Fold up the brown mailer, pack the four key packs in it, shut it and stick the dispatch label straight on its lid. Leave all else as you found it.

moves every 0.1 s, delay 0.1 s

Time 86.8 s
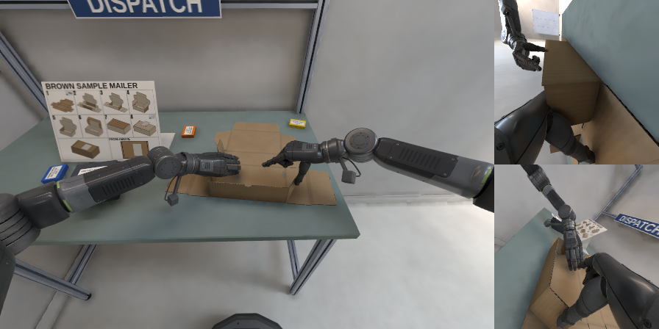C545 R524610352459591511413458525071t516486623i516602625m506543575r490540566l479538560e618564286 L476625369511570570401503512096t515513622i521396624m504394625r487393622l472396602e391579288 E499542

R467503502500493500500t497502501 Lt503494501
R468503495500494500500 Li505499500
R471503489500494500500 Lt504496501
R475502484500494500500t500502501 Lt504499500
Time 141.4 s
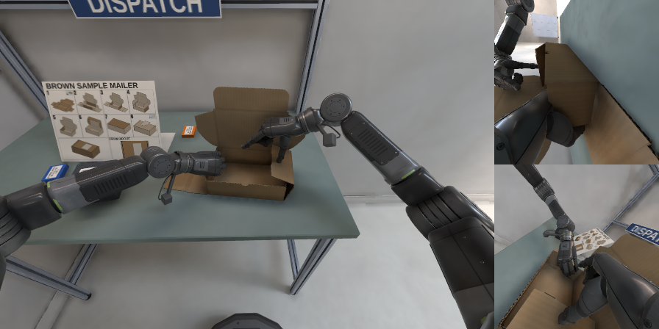C545 R510597359464593504407464511070t516488623i515604624m506544574r490540566l479539559e594585300 L473624370512567573401502514000t516466623i521454624m505453623r488453621l472451609e389578287 E499542

R492509502t500499500
Rt500502500
Rt499504501
Rt499504501
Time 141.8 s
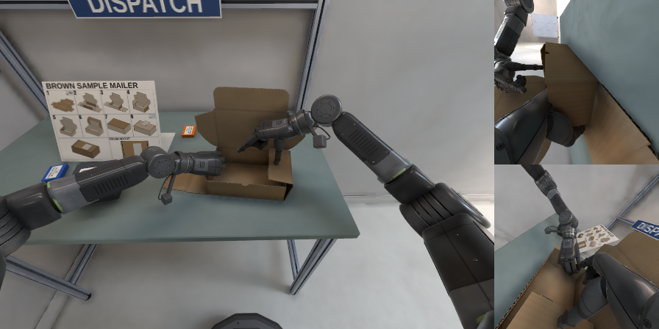C545 R508599359467594504406466511072t516487622i515604624m506544574r490540566l479539559e593585301 L473624370512567573401502514000t516466623i521454624m505453623r488453621l472451609e389578287 E499542

Rt501505502
Rt500506501
Rt499506501
Rt499505501
R500501502t499505501
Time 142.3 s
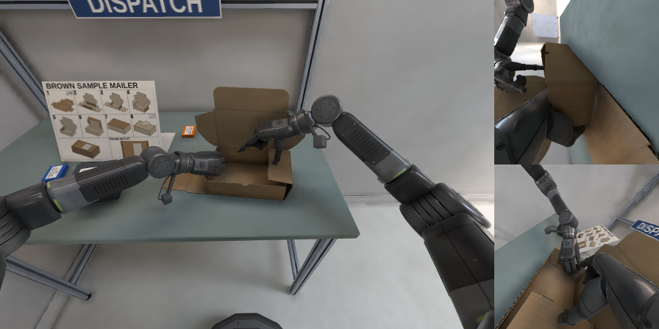C545 R508599359467594504406466511068t516490623i515604624m506544574r490540566l479539559e593585301 L473624370512567573401502514000t516466623i521454624m505453623r488453621l472451609e389578287 E499542

R510498501499500500500
R521494499499499498500t500504501
R532491497500499497500t500501500
R539489496500499497500t500498499
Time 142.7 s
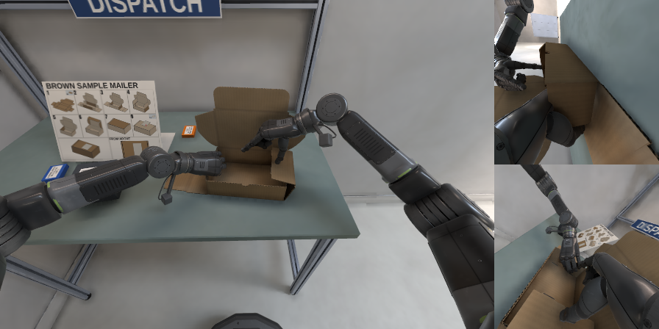C545 R514598358469595503406468511064t515495624i515604624m506544574r490540566l479539559e598583299 L473624370512567573401502514000t516466623i521454624m505453623r488453621l472451609e389578287 E499542

R543489496499499497500
R544489496499499497500e523488487
R546489495499499496500t501499500
R546488495499499496500
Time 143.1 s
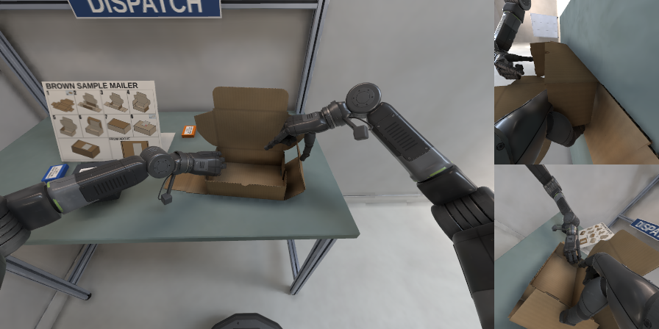C545 R530594356472596503405472510066t515493623i515604624m506544574r490540566l479539559e605580295 L473624370512567573401502514000t516466623i521454624m505453623r488453621l472451609e389578287 E499542

R544489496499499496500t500497500
R541490496499499496500t500497500
R534492497499499497500t500496500
R527493498t500498500
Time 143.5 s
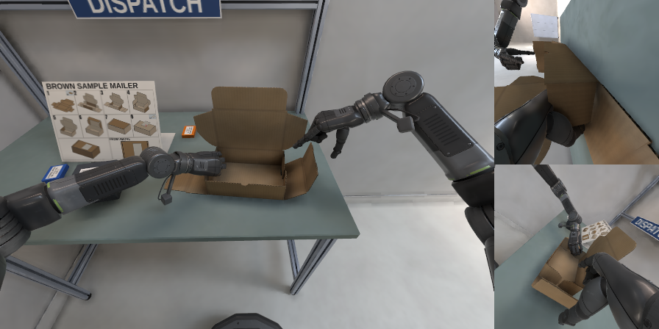C545 R550589354477597502403477509069t516490623i515604624m506544574r490540566l479539559e613576290 L473624370512567573401502514000t516466623i521454624m505453623r488453621l472451609e389578287 E499542

R516496499500500498500
hold
hold
hold
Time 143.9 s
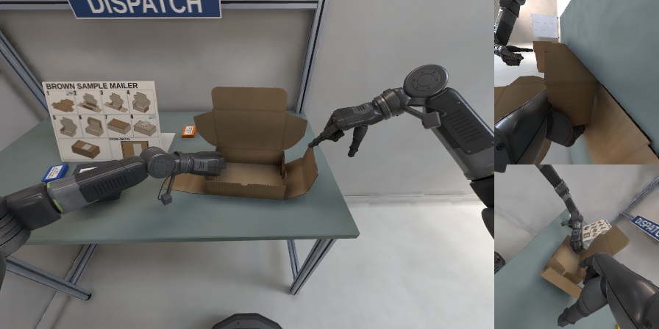C545 R558587353480598502402479508071t516488623i515604624m506544574r490540566l479539559e615574288 L473624370512567573401502514000t516466623i521454624m505453623r488453621l472451609e389578287 E499542

R499500502
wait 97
Rm500500502
Ri502502500m499503518r500498509l500500502
Ri504502500m498522541r498507535l501498520
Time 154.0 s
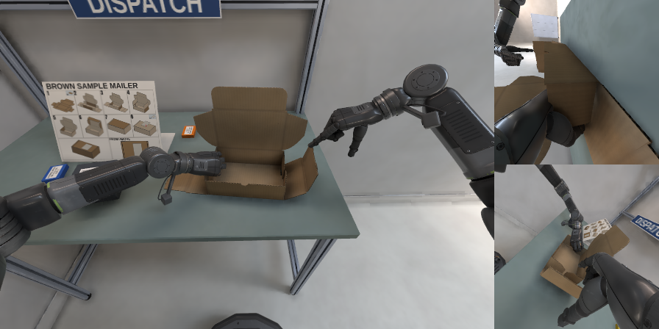C545 R558587353480598502402480508071t516488623i515604624m506543575r490540566l479539559e615574288 L473624370512567573401502514000t516466623i521454624m505453623r488453621l472451609e389578287 E499542

Ri505501500m498544544r496538552l498517544
Rm499552529r496563542l493553542
Rm500538510r498556517l491562520
Rm500521501r502524501l496540500
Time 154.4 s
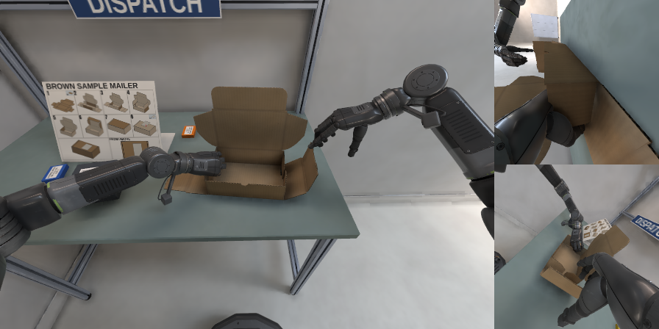C545 R558587353480598502402480508091t516488623i520604625m504585625r486575621l476559606e615574288 L473624370512567573401502514000t516466623i521454624m505453623r488453621l472451609e389578287 E499542

Rm500509499r501511498l500516495
Rm500504499l501508496
hold
hold
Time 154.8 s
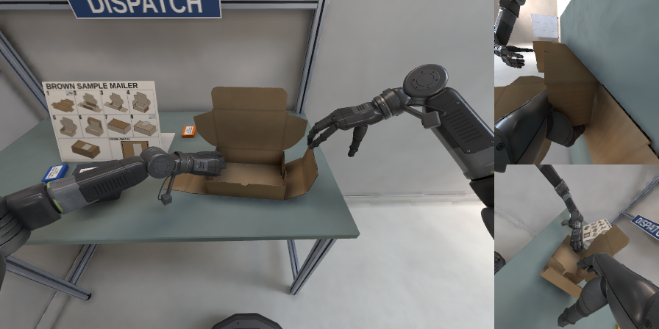C545 R558587353480598502402480508096t515488623i521604625m504606625r487606622l473602604e615574288 L473624370512567573401502514000t516466623i521454624m505453623r488453621l472451609e389578287 E499542

hold
R504505503499499500500t500505501i500499500m500499500r500499500l500499501
R510510504t500511501i500494500m500493500r500493500l500494503
R516514505500498499500t499515501i500490500m500488500r500488500l500491505
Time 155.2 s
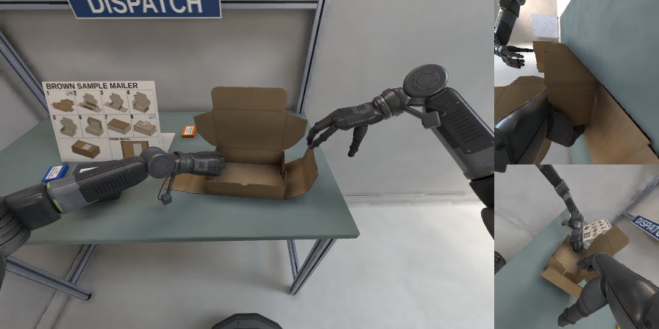C545 R559588353480598501402480508096t516491624i521601626m504605625r487606622l472603603e615575288 L473624370512567573401502514000t516466623i521454624m505453623r488453621l472451609e389578287 E499542

R519516506500498499500t499513500i500491499m500488500r500488500
R519523507499498499500t500512500i500490500m500488500r500488500l500494503e501502498
R516529506499498500500t500513500i500488500m500488500r500488500l500492502
R509534505t500514500i500488500m500488500r500488500l500490502
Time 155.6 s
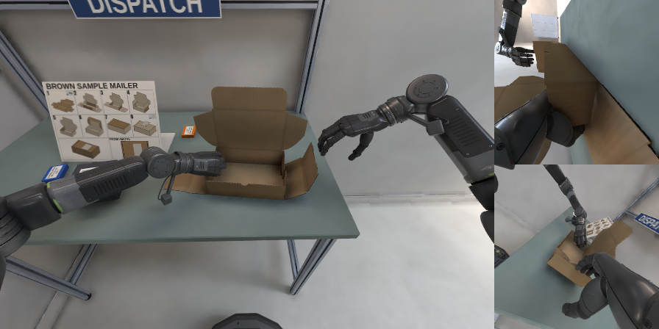C545 R566595355480598501402480505069t515507624i521590625m504591625r487592622l472594607e616575287 L473624370512567573401502514000t516466623i521454624m505453623r488453621l472451609e389578287 E499542

R499536503500499501500t500512500i500489500m500488500r500488500l500488501
R491535503501500503500t500509500i501488500m500488500r500488500
R485531503501500506500t500508500i501488500m500488500r500488500
R483526502500500507500t500501500i500498500m500499500r500494500l500494499
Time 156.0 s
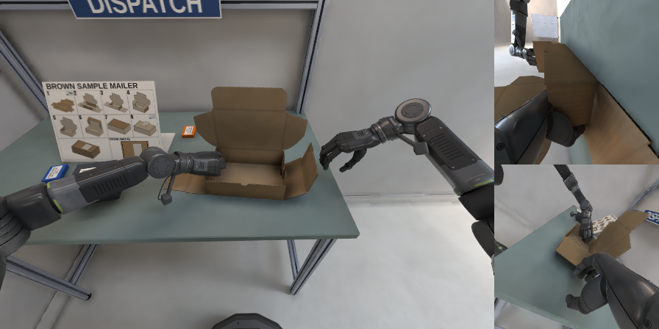C545 R567610356478597501403478504038t515522624i521574625m504575625r487576622l473579610e615581285 L473624370512567573401502514000t516466623i521454624m505453623r488453621l472451609e389578287 E499542

R481521502500500507500t501512497i499494499m500497499r500495500l500490499
R473515504501500507500t500502500i500497500m500496500l500499499
R467511504500500507500t501506498i500495499m500496499l500498500e490511504
R472503503500500506500t501514496i500491498m500495499l500498500
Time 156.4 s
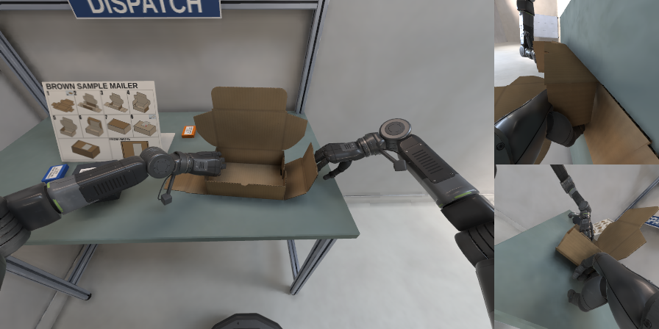C545 R558619357468595501406467504022t515531623i521566625m504569625r487567622l472571609e611588285 L473624370512567573401502514000t516466623i521454624m505453623r488453621l472451609e389578287 E499542

R482495503500500505500t502519494i500489497m500495498l500496500
R488491502500500504500t501511497i500493498m500496499
R488491502500500504500t499485504i500508502m500503502
R486492502500500505500m500506503
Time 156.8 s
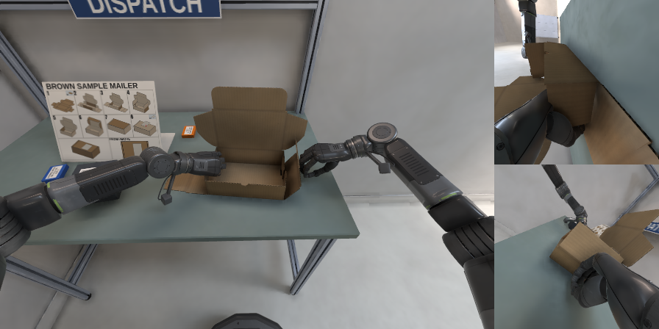C545 R549618357460592501408460504000t517545619i521557623m504562623r487567622l472569609e609590286 L473624370512567573401502514000t516466623i521454624m505453623r488453621l472451609e389578287 E499542

R485494503500500505500
R483494503500500504500m500504501
R482494503500500503500
R483493503500500503500
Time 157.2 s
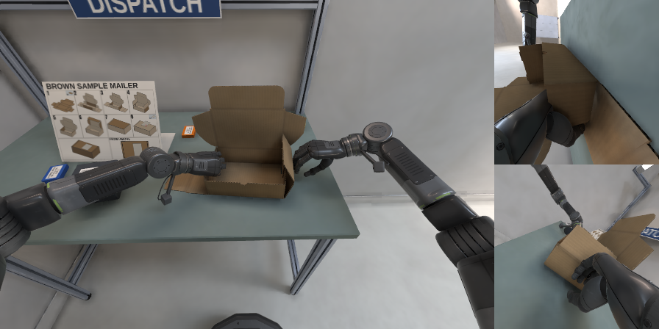C545 R543615358454589501411454504023t515528624i521566625m504567626r487567622l472569609e607592287 L473624370512567573401502515000t516466623i521454624m505453623r488453621l472451609e389578287 E499542

R486491502500500503500
R490488502500500503500
R492487502500500503500
R491488502500500503500m499505501
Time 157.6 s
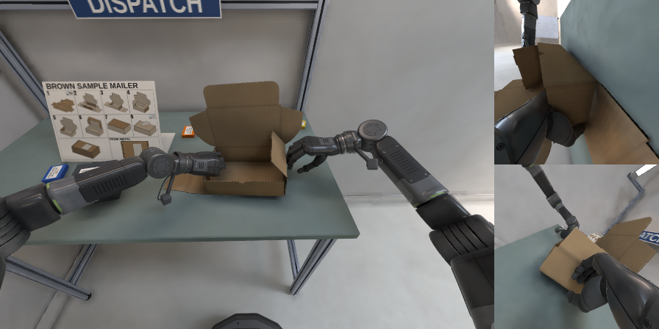C545 R538611358450586502414450504023t515528624i521566625m504564625r487567622l472569609e605592289 L473624370513567574401502515000t516466623i521454624m505454623r488454620l472451609e389578286 E499542

R488490502
R487494502500500501500m499506501
R485498502m499509502
R486502502500500499500m500509503
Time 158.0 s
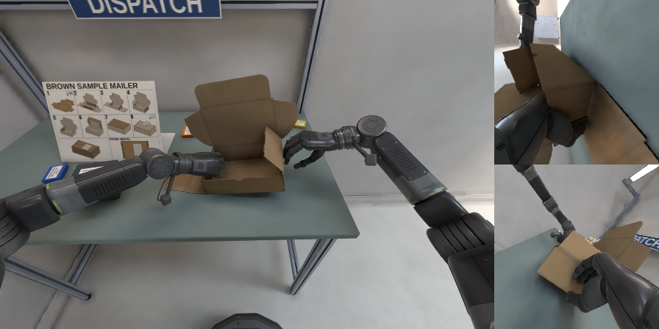C545 R534606359447585502415447504022t515527624i521566625m504563624r487567622l472569609e604592290 L472624370513566574401502515000t516467623i521454624m505455622r488455620l472451609e389579286 E499542

R484507502500499497500m500512504
R483513502499499495500m500514505e495498506
R483516502498498494500m500517506r500503500
R485514501499498495500i500502501m499519506r500504501
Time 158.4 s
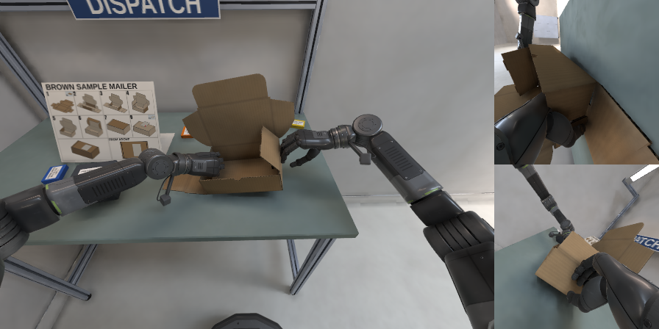C545 R531606360448585504415448505019t515527624i521565625m504558622r488564621l472569609e602592291 L471624370512566575401502515000t516468623i521455624m505456621r488455620l472451609e388579286 E499542

Rm499520506r500505501
Rm499522505r500506501
R490506500m499523505r500506501
Rm499524505r500507501
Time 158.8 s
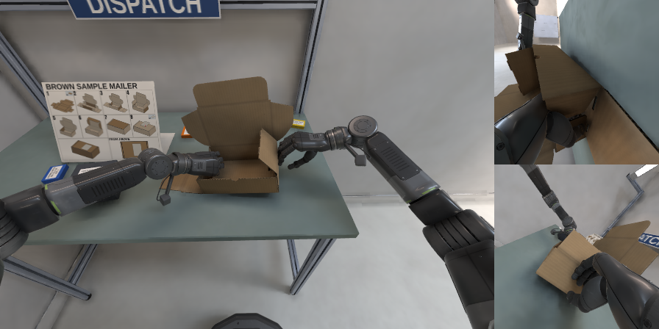C545 R530608360450586504414450505020t515527624i521566626m504559624r488564621l472569609e602592291 L471623370512565575401502514000t516468623i521455624m505456621r488455620l472451609e388579286 E499542

Rm499525505
Rm499525505
Rm499526505r499505502
hold
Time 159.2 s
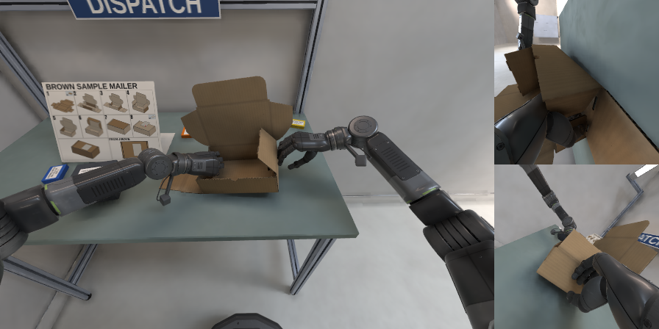C545 R530608360450586504414450505022t515527624i521566626m504562624r488567621l472569609e602592291 L471623370512565575401502514000t516468623i521455624m505456621r488455620l472451609e387579286 E499542

R491507501m499526504
R496510500m499526504
R500512500r500501500
R503512500m499524503r500498499
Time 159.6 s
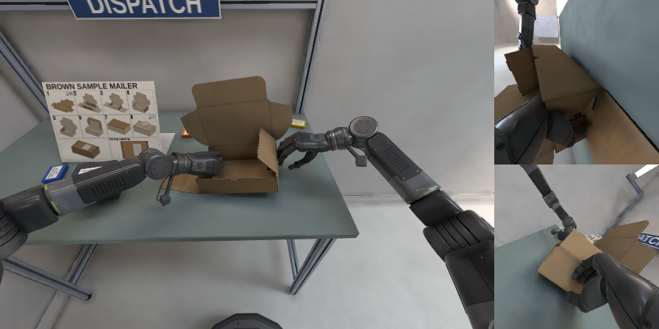C545 R531609360450586504414449504024t515527624i521566626m504566626r487571623l472569609e603592291 L471623370512565575401502514000t516468623i521455624m505457621r488455620l472451609e388579286 E499542

R504511499498499497500r500497499
R505510499499499496500m500516501r500497499
R507509500m500511501
R508507500m501506500
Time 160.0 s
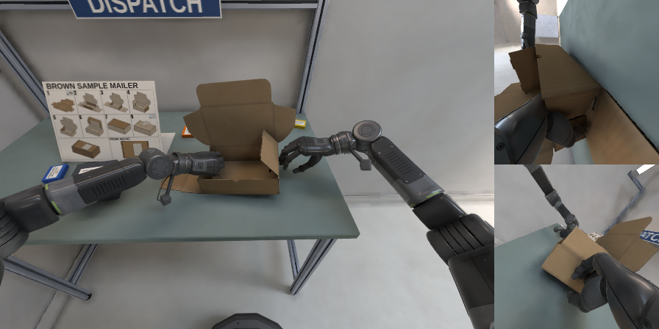C545 R535612359451587503413451505030t515527624i521566626m503579628r487568622l472569609e604593289 L472624370512565575401502514000t516468623i521455624m505456621r488455620l472451609e388578286 E499542

R512504500499499498500m501502500
R516502499499499497500m500499499
R519502499500500497500m500492499
R520505499500500497500m500486498
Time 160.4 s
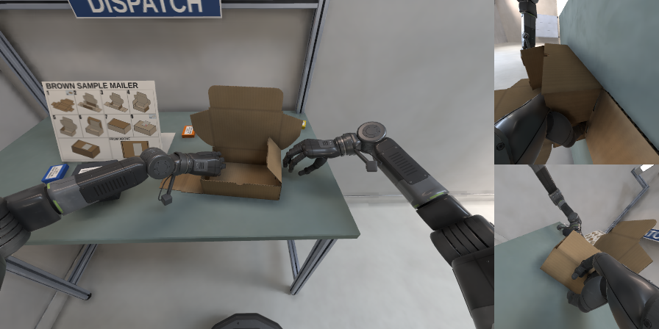C545 R540614358454589501412454504032t515527624i521566626m504582628r487567622l472569609e606592288 L473624370512566574401502514000t516467622i521454624m505455622r488455620l472451609e389578286 E499542

R518508499500500497500m500487498
R517511499500500497500
R517509499499500498500
R521504499499500498500
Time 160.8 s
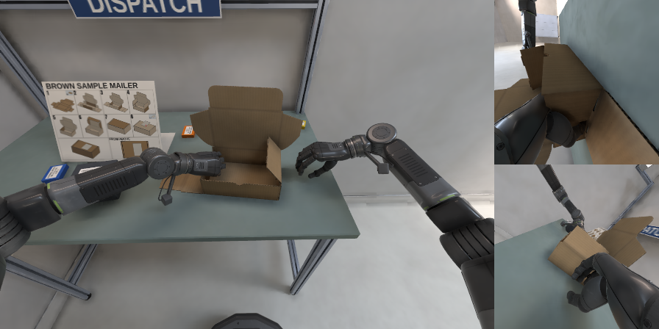C545 R549617357457590502410457504025t515527624i521566626m504567626r487567622l472569609e609592286 L473624370512566574401502514000t516467622i521454624m505455622r488455620l472451609e389578286 E499542

R522497499500500498500
R520491499e510489497
R514490500e507490499
R507493501
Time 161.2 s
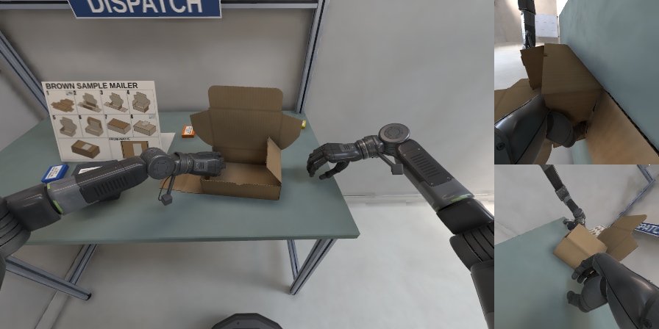C545 R558617357459591502409459504024t515527624i521566626m504567626r487567622l472569609e612589284 L473624370512566574401502514000t516467622i521454624m505455622r488455620l472451609e389578286 E499542

hold
hold
hold
hold
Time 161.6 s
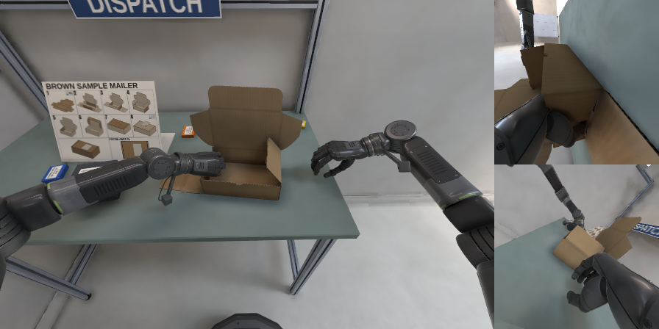C545 R560615357459591502409459504024t515527624i521566626m504567626r487567622l472569609e612588284 L472624370512566574401502514000t516467622i521454624m505455622r488455620l472451609e389578286 E499542

hold
R491495501500500501500t500498501i500502500m500502500r500502500l500502500
R482489501500500503500
R475483502500500505500t500499500m500501500
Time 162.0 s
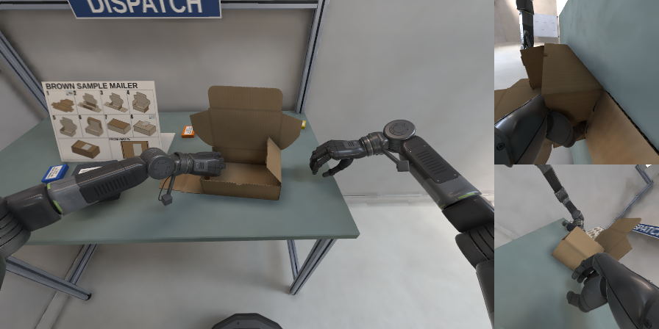C545 R557614357458591502409458504026t515526624i521568626m504568626r487568622l472570609e612588284 L472624370512566574401502514000t516467622i521454624m505455622r488455620l472451609e389578286 E499542

R470480503500501506500
R465477503500501507500
R462476503500500507500
R462481503501500507500
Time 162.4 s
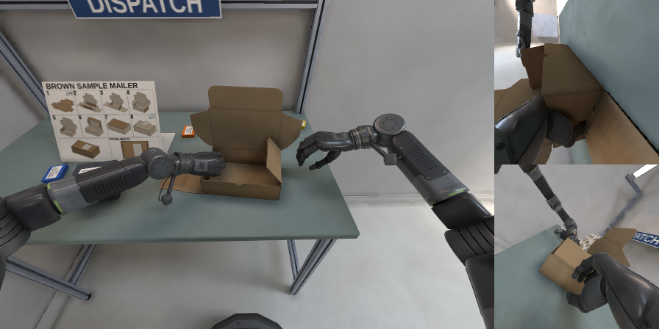C545 R544605357450587502414450505027t515526624i521568626m504568626r487569622l472571609e609589286 L473624370512566574401502514000t516467622i521454624m505455622r488455620l472451609e389578286 E499542

R465491503501500507500
R473504503500501506500e490509503
R481512503500501504500e493509501
R488513502500500503500e494508500
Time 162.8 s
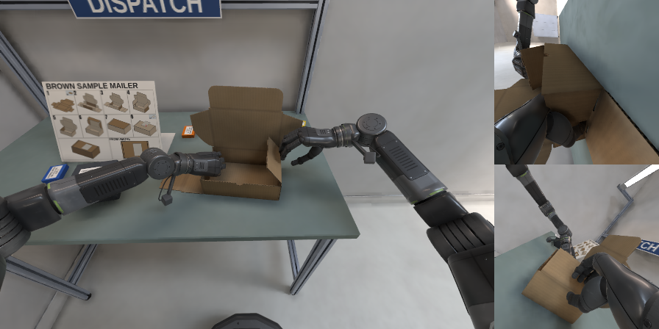C545 R531603358443582503418443505028t515526624i521568626m504568626r487569622l472571609e604592289 L473624370512566574401502514000t516467622i521454624m505455622r488455620l472451609e389578286 E499542

R492510501500500502500
R493508501
R492509501500500499500r500499500l500499500
R492509501500500496500i500499499
